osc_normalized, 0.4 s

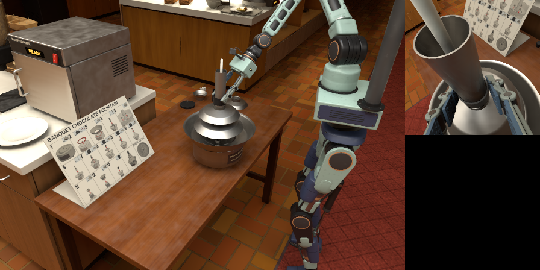R 480 99 309, 44 56 -70, 79 -61 0, 51. Base. Camera 151 1313 923, 27 -80 -54, -95 -33 1

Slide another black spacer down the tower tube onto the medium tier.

[0.001, 0.001, -0.035, 0.000, 0.000, 0.000, 0.46, 0.000, 0.000, 0.000]
